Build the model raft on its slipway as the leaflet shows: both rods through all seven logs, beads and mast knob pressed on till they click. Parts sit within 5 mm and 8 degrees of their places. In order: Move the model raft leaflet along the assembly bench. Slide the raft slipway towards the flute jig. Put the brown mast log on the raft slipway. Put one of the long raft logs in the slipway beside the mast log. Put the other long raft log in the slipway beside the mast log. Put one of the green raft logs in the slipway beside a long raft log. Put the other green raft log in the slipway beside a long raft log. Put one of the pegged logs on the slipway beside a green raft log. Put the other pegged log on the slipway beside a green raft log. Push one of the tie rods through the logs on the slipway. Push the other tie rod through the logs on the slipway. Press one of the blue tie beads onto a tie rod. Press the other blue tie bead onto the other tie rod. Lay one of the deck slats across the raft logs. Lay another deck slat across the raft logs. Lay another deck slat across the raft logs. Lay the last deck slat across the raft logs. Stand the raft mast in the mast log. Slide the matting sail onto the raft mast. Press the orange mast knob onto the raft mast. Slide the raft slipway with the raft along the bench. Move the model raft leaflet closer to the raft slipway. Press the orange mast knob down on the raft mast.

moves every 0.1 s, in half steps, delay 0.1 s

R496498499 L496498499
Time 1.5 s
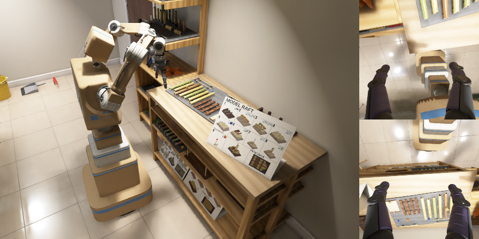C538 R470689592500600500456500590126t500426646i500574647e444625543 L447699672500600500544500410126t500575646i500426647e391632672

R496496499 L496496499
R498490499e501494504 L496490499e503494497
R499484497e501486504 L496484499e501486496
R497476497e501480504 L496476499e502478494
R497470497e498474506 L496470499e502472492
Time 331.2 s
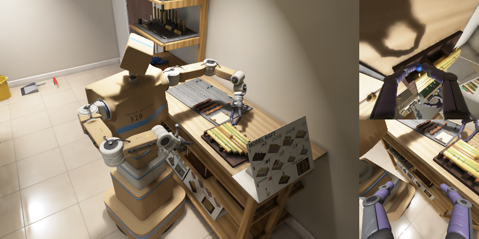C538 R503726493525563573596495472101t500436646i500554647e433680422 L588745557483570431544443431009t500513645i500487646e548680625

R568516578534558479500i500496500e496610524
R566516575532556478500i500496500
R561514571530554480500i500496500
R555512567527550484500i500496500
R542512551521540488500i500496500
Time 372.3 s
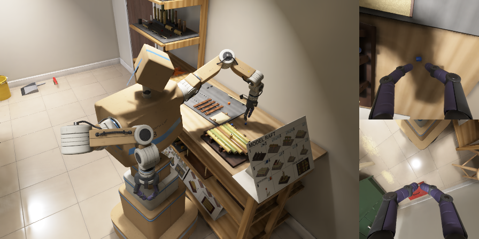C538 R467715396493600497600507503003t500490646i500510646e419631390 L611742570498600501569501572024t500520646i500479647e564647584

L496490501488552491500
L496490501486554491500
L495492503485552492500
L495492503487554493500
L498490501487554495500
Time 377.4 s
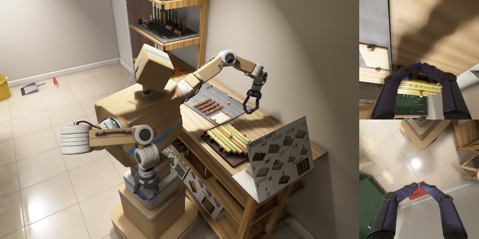C538 R467715396493600497600507503003t500490646i500510646e419631390 L611731571480593469583500444008t500513646i500488646e566645580

hold
hold
L496494481497506497500i500509496
L495494460492510492500
L496492439488514489500
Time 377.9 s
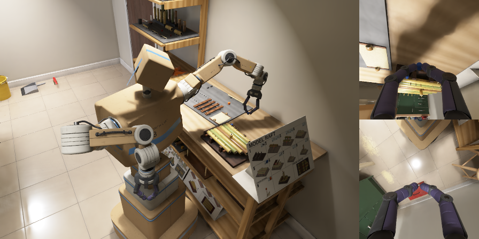C538 R467715397493600497600507503003t500490646i500510646e419631390 L611731567480593468580496441008t500513646i500489646e565644580

L495490425485518486500
L494490410481522483500
L496490405480524481500t500492497i500511496
L496490401480526481500t500491496i500513495
L494490402480524481500t500489496i500515494
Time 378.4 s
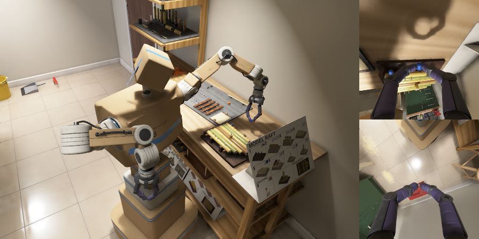C538 R467715397493600497600507503003t500490646i500510646e419631390 L611729546485589458567477429008t500513646i500489646e563643582

L494490410481522483500t500488495i500516493
L496490421483520484500t500491496i500512494
L498492440487514487500t500490496i500513494
L497498520503496503500t500499502i500500503
L496500542508490508500
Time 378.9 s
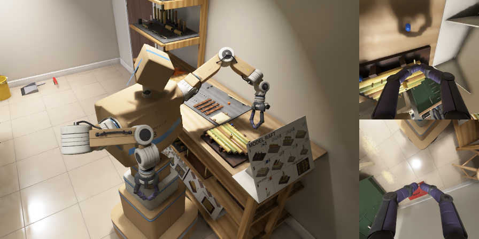C538 R467715396493600497600507503003t500490646i500510646e419631390 L610728527488585449550461423000t500507644i500495644e564644582

L496496518t500497501i500501502
Lt500495498i500507497
Lt500489495i500515493
Lt500487493i500519490
Lt500486493i500521489
Lt500488494i500519490
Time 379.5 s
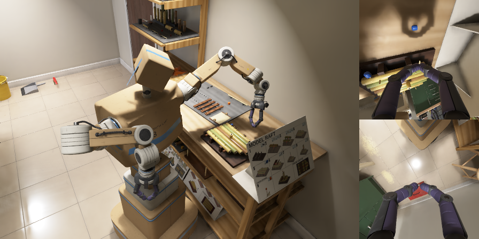C538 R467715397493600497600507503003t500490646i500510646e419631390 L610728531488586451555465424000t500506646i500495647e563643582

Lt500502501i500504498
Lt500527507i500475506
Lt500553505i500448505
Lt500559499i500436500
Lt500539495
Lt500521494i500473493
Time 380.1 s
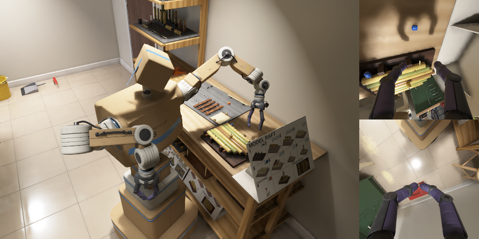C538 R467715397493600497600507503003t500490646i500510646e419631390 L610728531488586451555465424100t500561651i500444652e563643582

Lt500509497
Lt500506498
Lt500504499
hold
R498496500e505506495 L498494500t500500499
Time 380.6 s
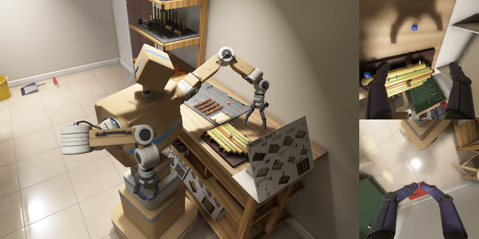C538 R467715397493600497600507503003t500490646i500510646e419631390 L610728531488586451555465424126t500576646i500427647e563643582

R498484501e509516479 L498482500t500498500e503486495
R498468501e510506476 L496466501e501468494
R496454499e507480487 L496452501e501456494
R496452499e504462499 L496450501e501456494
R498454501e505458503 L498454501e501456494
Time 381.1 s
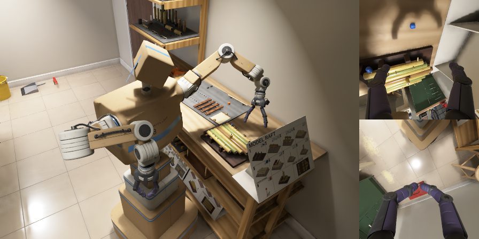C538 R467707396493600498600507503003t500490646i500510646e420628387 L610720531488586451555465424126t500575646i500426646e563634581

R498468501e506466499 L498468501e506466493
Le506482493
hold
hold
hold
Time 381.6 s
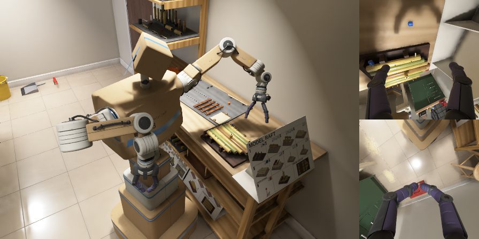C538 R467702397493600497600507503003t500490646i500510646e421624386 L610716532487586451555465424126t500575646i500426646e563630581

hold
L502492517500488500500t500495500i500506500
L510490537502474500500t500487500i500512500
L515486559502460499500t500488500i500512500
L520486574504450499500t500490500i500511500
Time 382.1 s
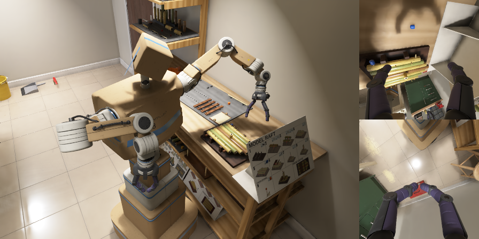C538 R467702397493600497600507503003t500490646i500510646e420624386 L613715537494587451564466431114t500566646i500435647e559630587

L519490578504444501500t500493500i500511500
L512496579503442503500t500495500i500512500
L505504577501440506500t500495500i500511500
L499512576498440508500t500494500i500511497
L490522568498442510500t500493500i500512493
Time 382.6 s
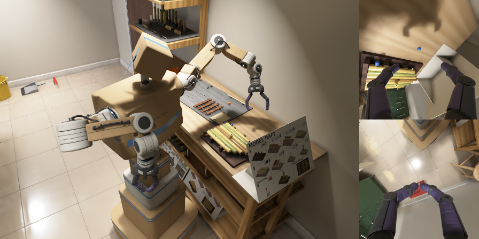C538 R467702397493600498600507503003t500490646i500510646e420624386 L617715558517588455591469473087t500555646i500451647e549632599

L484530560497442514500t500492500i500513488
L479540546494442515500t500492498i500512486
L475548535492442517500t500492495i500511490
L471556520494444519500t500492492i500510495
L468560505493446521500t500491490i500509499
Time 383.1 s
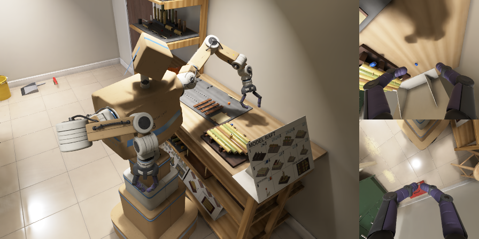C538 R467702397493600498600507503003t500490646i500510646e420624386 L614724571527588461596480522058t500544644i500470632e544636606

L469562485495448521500t500488489i500505500
L470558468497454522500t500490492i500505500
L478544464498462516500t500492495
L484526470502474511500t500495498
L490510481t500495500
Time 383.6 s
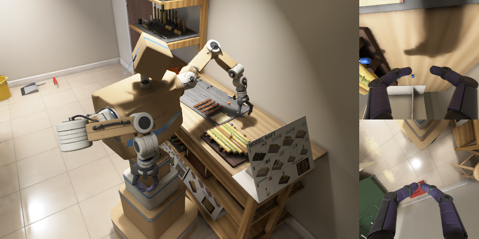C538 R467702397493600497600507503003t500490646i500510646e421624386 L607740567526592469579499562033t500528631i500479631e547644607

L496500493500496502500t500494500
Lt500495499i500503499
Lt500497500i500501500
Lt500499499i500504498 B501500499
Li500501500 B506501489
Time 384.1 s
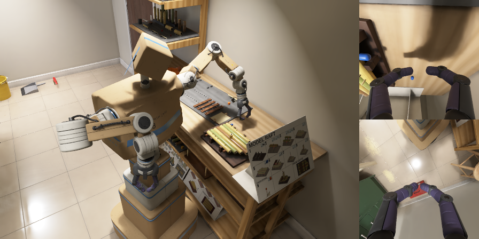C538 R467702397493600497600507503003t500490646i500510646e420624386 L607742564525592471575501566023t500521630i500481630e548645607

Lt500499500i500499500 B514503472
Lt500500501 B521505457
R501500496 Li500498501 B524505452
B521504457
B514503470
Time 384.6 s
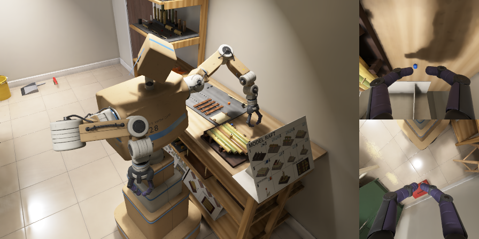C538 R463702391493600498599507492003t500490646i500510646e415624387 L620742543521592468582501557023t500521630i500481630e566645591

hold
hold
hold
hold
hold
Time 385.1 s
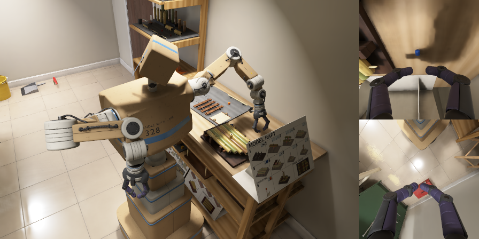C538 R459702390493600498599507486003t500490646i500510646e411624387 L624742533520592467585501553024t500521630i500480631e574645584

L498498498
hold
hold
hold
hold
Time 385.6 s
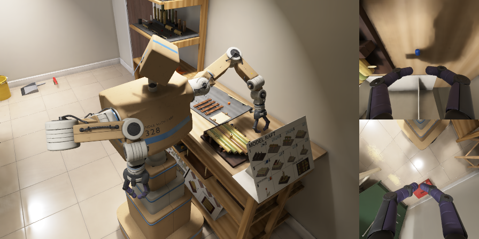C538 R460702390493600499599507487003t500490646i500510646e412624387 L624742532520592467585501553024t500521630i500480631e574645584

L496514498
L496530496
L496540496502498500500
L496540498
L494534498
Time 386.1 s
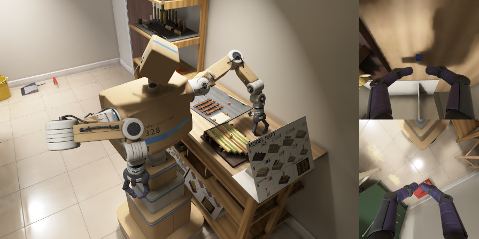C538 R460702389493600499599507487003t500490646i500510646e412624387 L624750531520593468584501554024t500521630i500480631e577650582

L496526498
L496522500
L498520502
L498510502
hold
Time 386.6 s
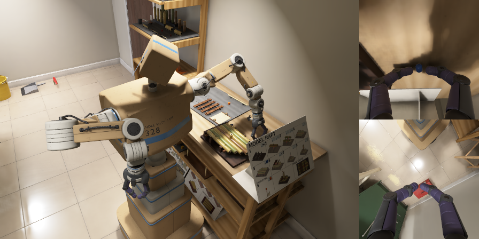C538 R460702389493600499599507487003t500490646i500510646e412624387 L624757531520593468584500554024t500521630i500480631e579653581

hold
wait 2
L498500500
L498502498500500498500
L498502498
L496502500
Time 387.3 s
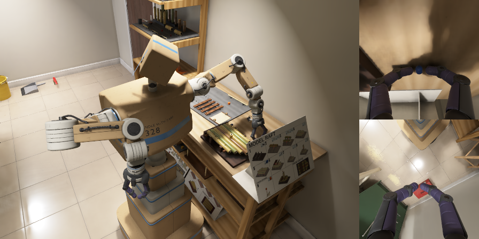C538 R460702389493600499599507487003t500490646i500510646e412624387 L624757531520593469584500554024t500521630i500480631e579654581

L498496500
hold
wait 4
Lt500498500i500501500
Lt500494500i500505500
hold
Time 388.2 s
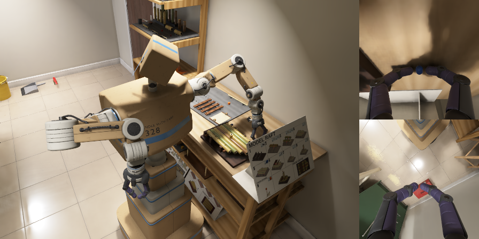C538 R460702389493600499599507487003t500490646i500510646e412624387 L624758531521593469584500554022t500520630i500481631e579654581

Li500505500
Lt500497500i500505500
Li500505500
Lt500497500i500505500
L496498502t500500499i500503498
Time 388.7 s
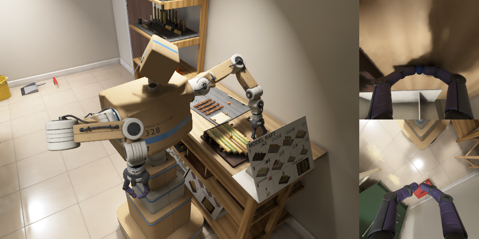C538 R460702389493600499599507487003t500490646i500510646e412624387 L624758531521593469584500554010t500514631i500487631e579654581

Lt500497497i500507495
L498500502t500494495i500511493
hold
L498498500t500493496i500511495
Lt500493497
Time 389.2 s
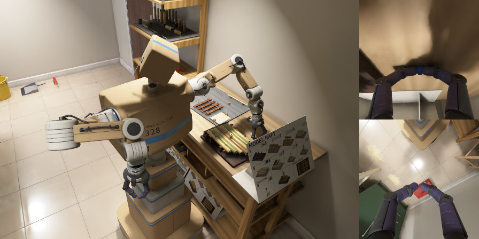C538 R460702389493600499599507487003t500490646i500510646e412624387 L624758531520593469584500554008t500514629i500489629e579654581

hold
L498500500
hold
L498498500
hold
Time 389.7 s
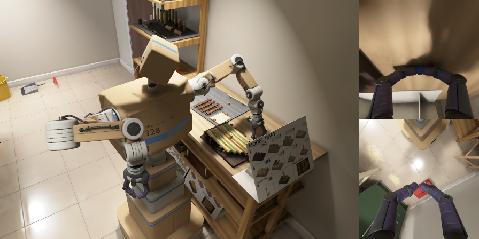C538 R460702389493600499599507487003t500490646i500510646e412624387 L624758531521593469584500554007t500513629i500489630e579654581

hold
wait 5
L498490500
L496484500
L496480500
L496478500
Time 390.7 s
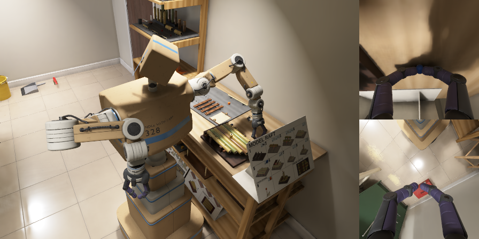C538 R460702389493600499599507487003t500490646i500510646e412624387 L624756531521593468584500554007t500513630i500490630e578653581

L498478502
L498478502
L498478500
L498480500
L498486500
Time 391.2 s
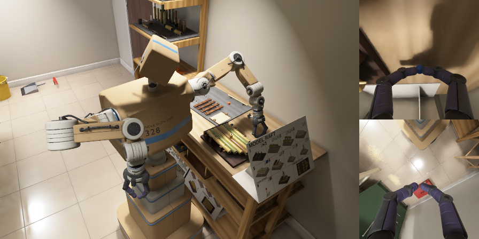C538 R460702389493600499599507487003t500490646i500510646e412624387 L624751531521593468584500554007t500513630i500490630e577650582

hold
hold
hold
R513510511504498496500e512498501 Li500509496
R533524522508496495500e524502498 Lt500495497i500508496
R550536533513496491500e537520488 Lt500495498i500507497
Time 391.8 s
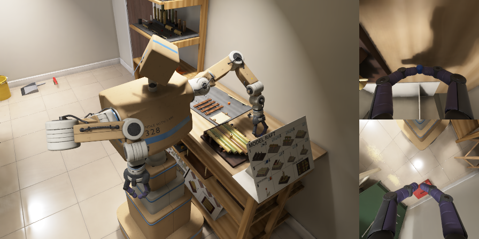C538 R461703390494600500599506487003t500490646i500510646e413624387 L624750531521593469584500554007t500513630i500490630e577650582

R565546542515494489500 Lt500496498i500506497
R573554549517492487500
R577556553519492485500 Li500505497
R576554557521494483500 Lt500497498
R578552563523496483500
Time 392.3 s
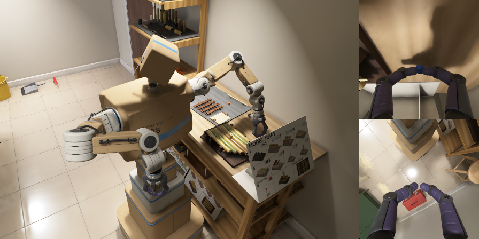C538 R481718403503599515600498494003t500490646i500510646e428635383 L624750531521593469584500554007t500513630i500489630e577650582

R574548571523498483500e547552491 Li500505498
R569544577525500482500e542554495
R565540580525502482500
R565536582525504484500
R565534584527504484500
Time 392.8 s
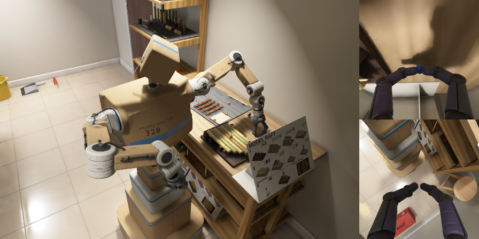C538 R502730424516592536599486493003t500490646i500510646e441650381 L624750531521593469584500554007t500513630i500489631e577650582

R565530584529506484500
R564526590533510484500e536574508
R560518592533514484500e531570512
R558512594533516486500
R560506598537518486500
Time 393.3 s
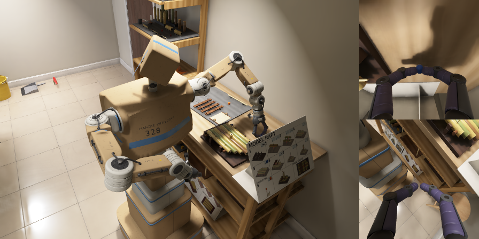C538 R520737448530576558595477480003t500490646i500510646e451669385 L624750531521593469584500554007t500513630i500489631e577650582

R560502594539520488500
R562500594541522489500
R562492590543528491500e517588541
R564486590547534493500e515590549
R563482584548534497500
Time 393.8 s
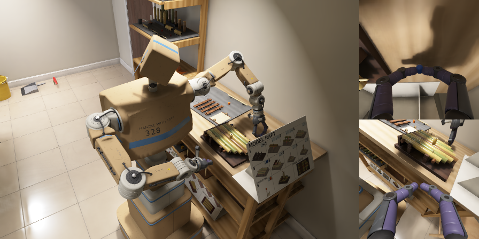C538 R536737470546552572588480457003t500490646i500510646e456687392 L624750531521593469584500554007t500513630i500489631e577650582

R557482574546532499500
R543482555534528498500
R530488538524522498500
R515492519514512497500 L496496500
R502496506506504498500
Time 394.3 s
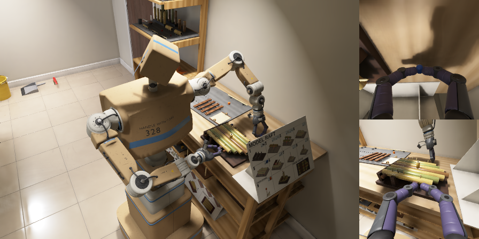C538 R551733488566525571573500432003t500490646i500510646e458707407 L624750531521593469584500554007t500513630i500489631e577650582

hold
hold
L498476502
L496458500500504500500
L492458497500514502500
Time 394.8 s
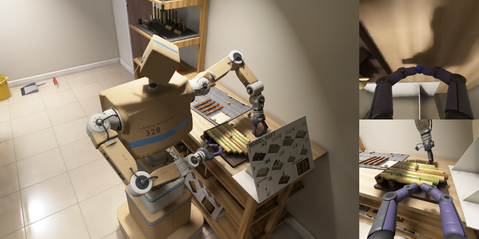C538 R551733488567524571573500431003t500490646i500510646e458708407 L624749531521593468584500554007t500513630i500489631e576649582

L492468495500524504500
L490482497500532506500
L488492495500538506500
L488494495498542506500
L486492495498542506500
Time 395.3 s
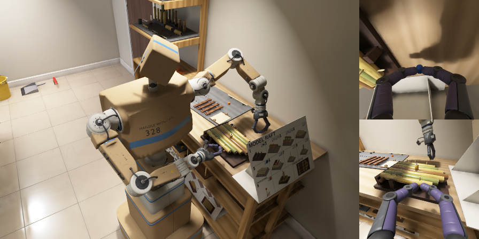C538 R551733488567524571573500431003t500490646i500510646e458708407 L622742530508593464596503529007t500513630i500489631e577647581

L486492493498540506500
L486494493500540506500
L486494493500542506500
L486494493500542506500
L488494493500542504500
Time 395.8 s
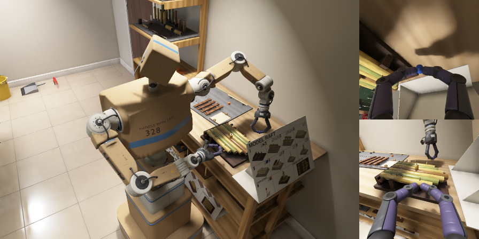C538 R551733488567524570573500431003t500490646i500510646e458708407 L619741528490593464600508495007t500513630i500489631e581649578

L486492493502540504500
L484492495502540504500
L484492493502542506500
L485492491504542506500
L485494491504542504500
